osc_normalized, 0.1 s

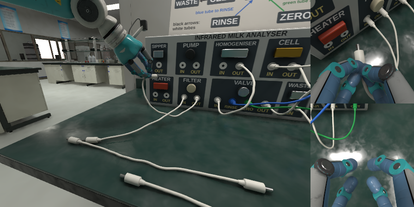R 449 -368 229, 57 0 -82, -57 -71 -40, 22, tips 0 -18 123, 18 0 123, 0 18 123, -18 0 123. L 568 191 154, 55 -44 -71, -5 -87 50, 0, tips 0 2 121, 6 0 123, 0 -10 122, -9 0 122. Base. Head 19 19. Camera 166 31 196, 89 31 -33, 32 -95 0

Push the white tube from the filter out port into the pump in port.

[0.000, 0.000, 0.000, 0.000, 0.000, 0.000, 0.64, 0.000, 0.000, 0.000, 0.000, 0.000, 0.000, 0.000, 0.000, 0.000, 0.000, 0.000, 0.000, 0.007, -0.047, 0.019, 0.003, -0.007, 0.070, 1.00, 0.000, 0.000, 0.000, 0.000, 0.000, 0.000, 0.000, 0.000, 0.000, 0.000, 0.000, 0.000, 0.000, 0.000, 0.000, 0.000, 0.000]
